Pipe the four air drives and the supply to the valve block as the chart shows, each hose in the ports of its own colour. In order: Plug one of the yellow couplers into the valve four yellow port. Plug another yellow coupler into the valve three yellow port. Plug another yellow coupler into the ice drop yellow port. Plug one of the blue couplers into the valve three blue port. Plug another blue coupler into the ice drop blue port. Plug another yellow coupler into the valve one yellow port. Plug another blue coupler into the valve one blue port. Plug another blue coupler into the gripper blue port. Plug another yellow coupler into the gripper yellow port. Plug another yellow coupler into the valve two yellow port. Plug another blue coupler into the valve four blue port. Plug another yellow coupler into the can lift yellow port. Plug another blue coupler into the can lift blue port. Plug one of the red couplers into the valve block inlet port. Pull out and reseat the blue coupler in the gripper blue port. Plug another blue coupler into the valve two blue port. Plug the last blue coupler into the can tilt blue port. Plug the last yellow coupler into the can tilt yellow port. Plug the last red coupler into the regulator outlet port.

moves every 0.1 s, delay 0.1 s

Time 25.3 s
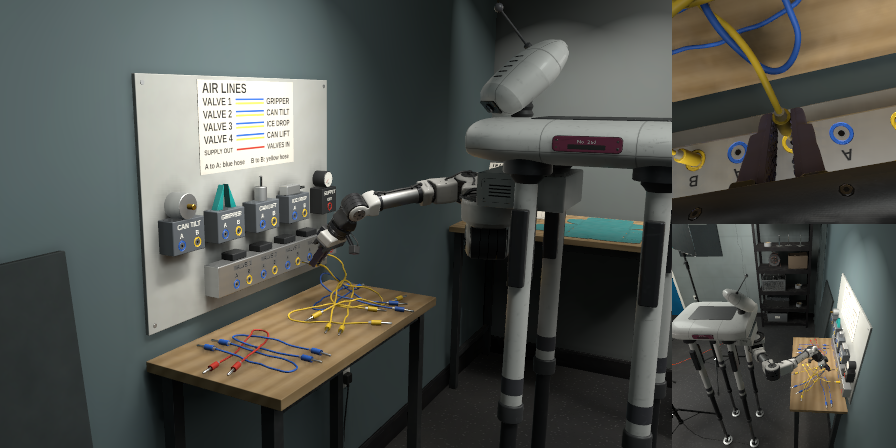C511 R478626742448580531448500414014e595569746

R492500505
R492500505
R490500506
R489500507
R492500505
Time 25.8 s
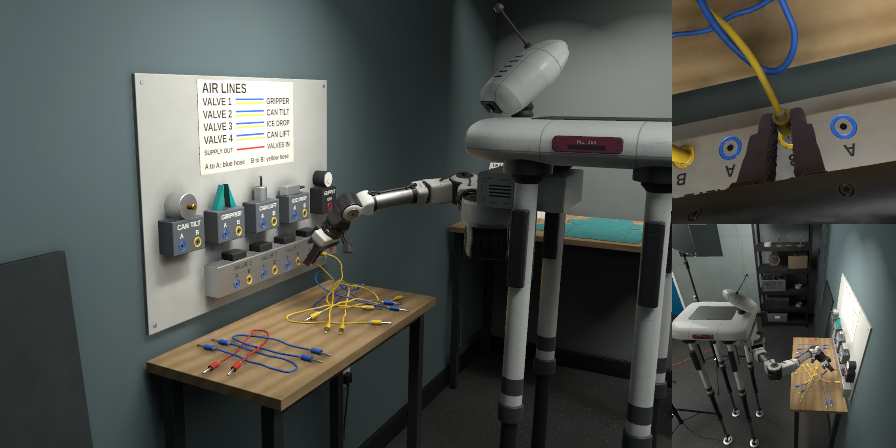C511 R473626744448580531448500414014e592570746

hold
hold
hold
hold
R495500503
R491500506
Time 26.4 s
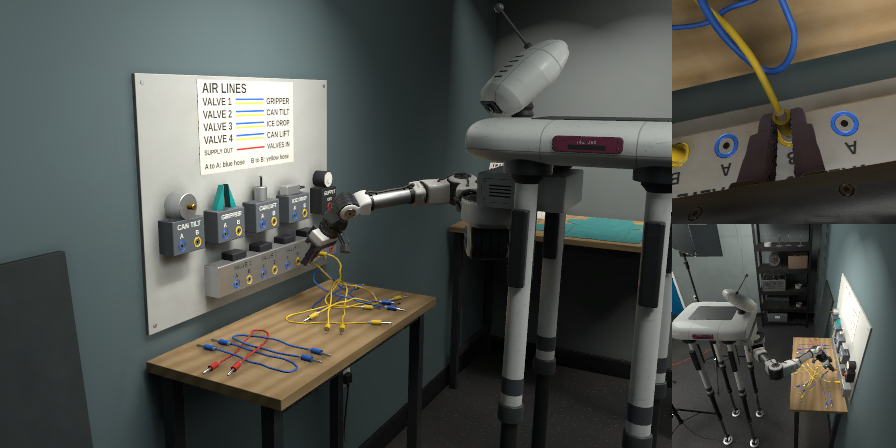C511 R472626745448580531448500414014e590571746

R489500507
R487500508
hold
R492500505
Re500499500
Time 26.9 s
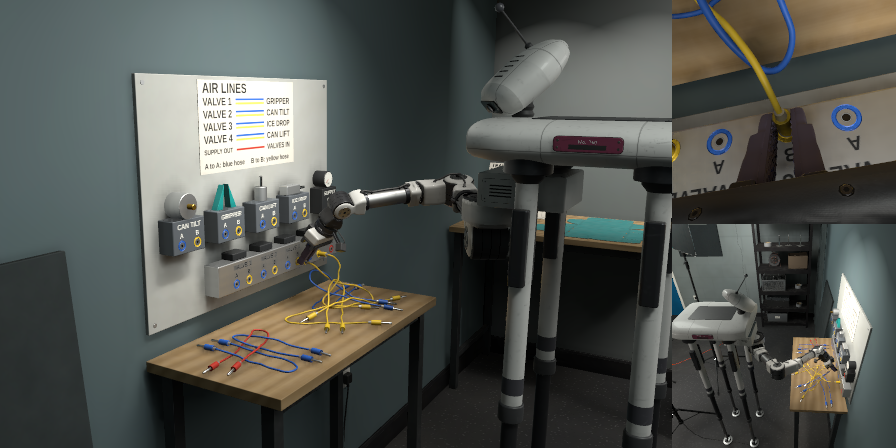C511 R469626747449580531448500414014e587571746

hold
hold
R494500504
hold
R493500505
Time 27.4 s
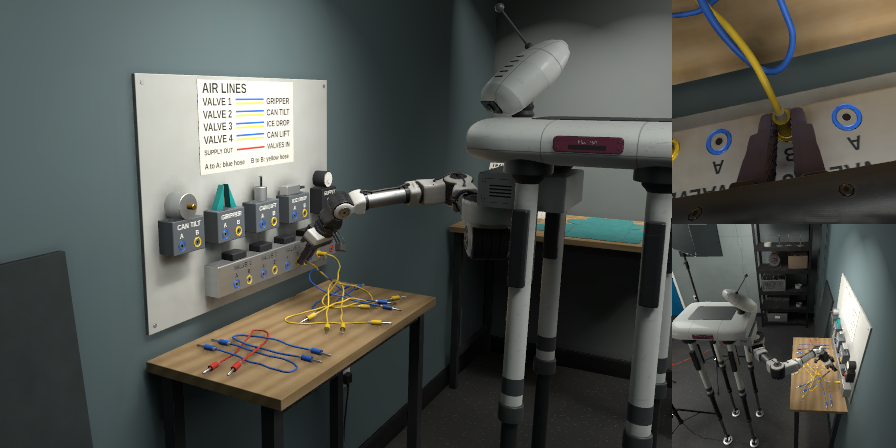C511 R469626747449580531448500414014e587571746

hold
hold
R497500502
R501500500501500502513
hold
hold
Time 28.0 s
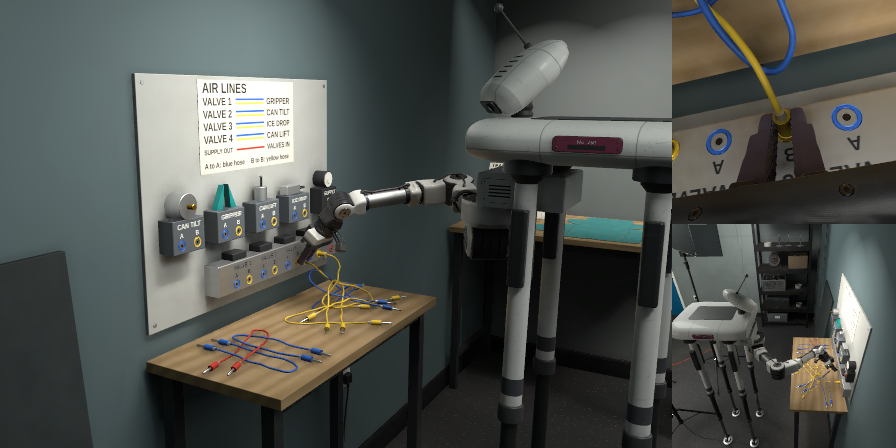C511 R469626747448580531448500414014e587571746

hold
hold
hold
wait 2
R504494498
R509487495e508489498
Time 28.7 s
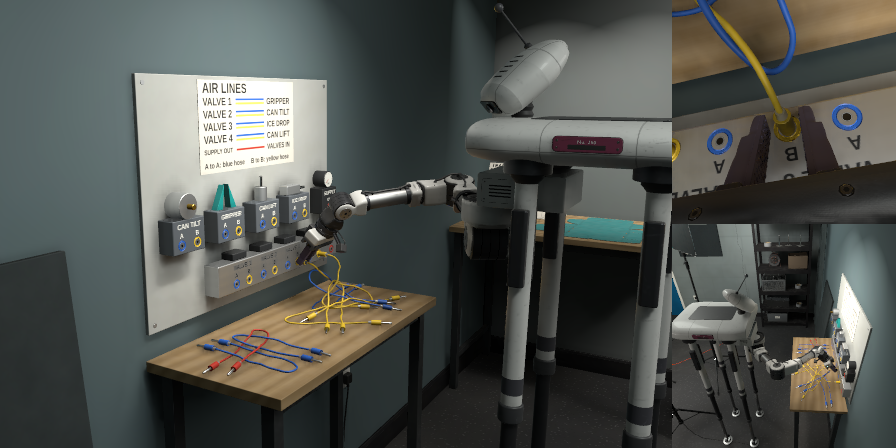C511 R469626747448579531448500414027e588571746

R519474489e518482496
R526465484e524478494
R530462478499497499500e529477492
R529467474499493498503
R521481470498485496500
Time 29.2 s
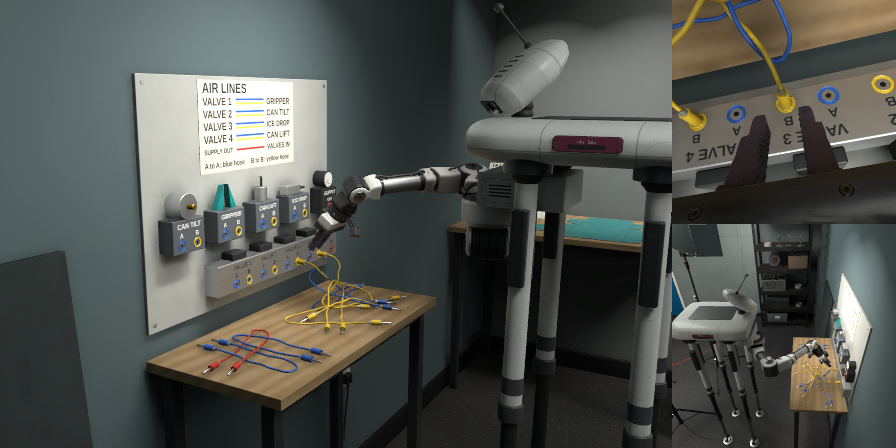C511 R480611739447580530451500413027e597563744

R511497467498477494506
R502510466497471492500
R497517466498469492500e490517506
R496521466499469492500e484516506
R496525465500469492505e480517506
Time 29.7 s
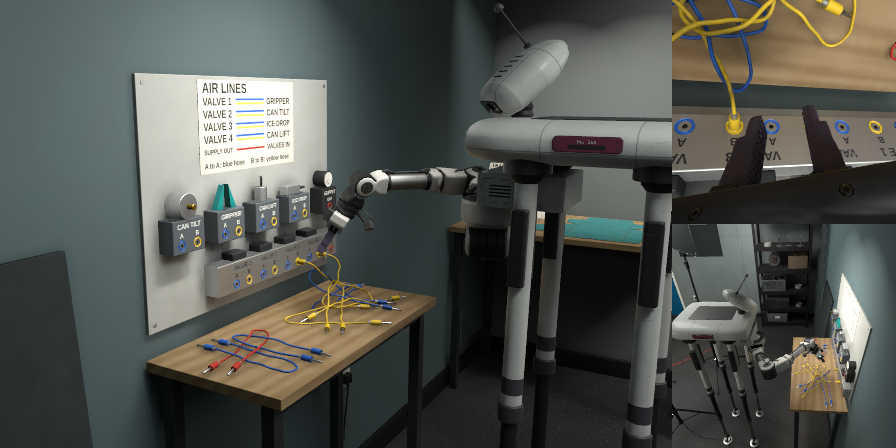C511 R483613723449586505491501400033e601566745

R497533468500471492500e477521506
R497543472500474493500e478525506
R497549480500481495500e482526505
R498548487501489497500e486522503
R499538494501495499500e494516502
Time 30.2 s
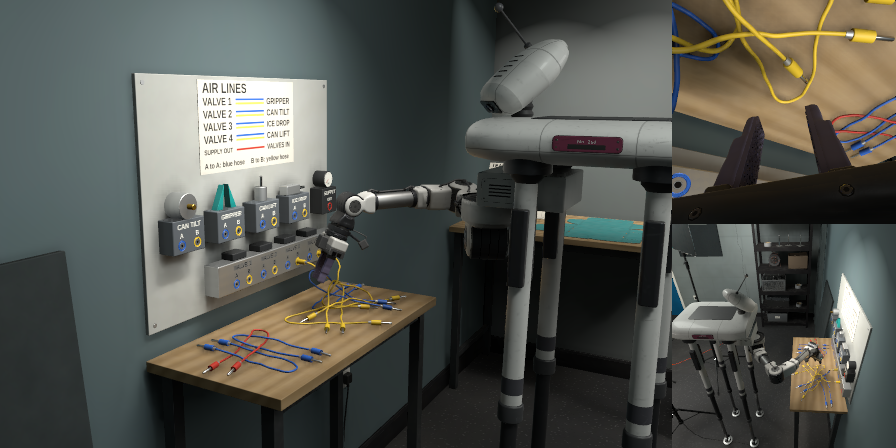C511 R482632710461591486533500406038e590576747

R501525498
R501512500
hold
hold
hold
R494504496500502500500
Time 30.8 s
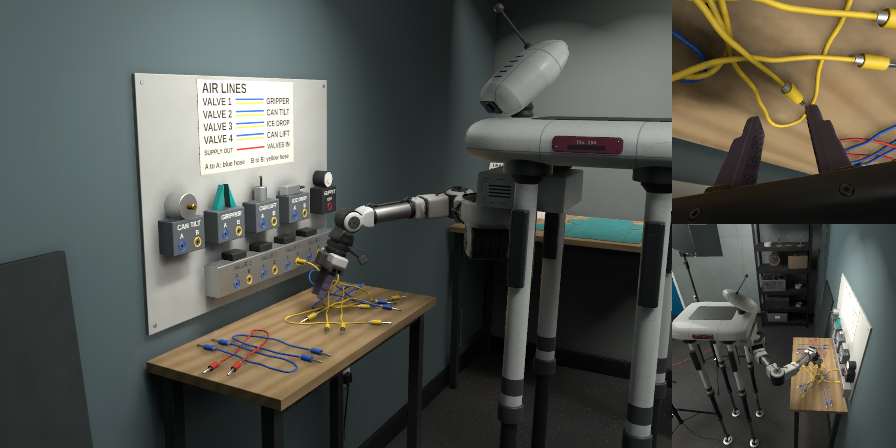C511 R482641709462591486536500407038e589581748

R487509491500504500494
R477516482500506500500
R471521478500508500492
R473525478500508500500e461509495
R480526483500507500500e472510496
